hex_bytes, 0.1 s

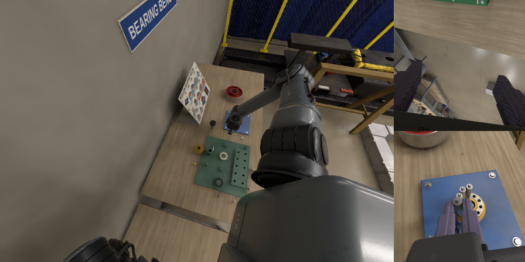R 293 782 569, 36 61 71, 93 -17 -33, 10. L -114 526 -222, 33 76 -56, 52 35 78, 94. Base. Head -66 60. Camera 1765, 0 87 50, 100 0 0

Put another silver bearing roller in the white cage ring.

81780081D7E381A850FF1800800800800800800000800800800800800
